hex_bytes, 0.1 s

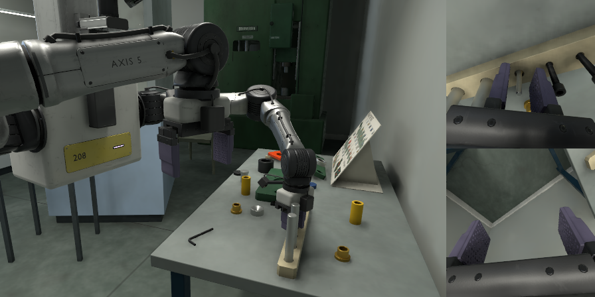R -39 150 484, 0 100 0, 75 0 66, 94. L 193 409 754, -1 100 1, 78 0 62, 29. Base. Camera 1288, 0 26 97, 100 -1 0

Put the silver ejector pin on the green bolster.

800800800800800800000800800800800800800FEE800800800
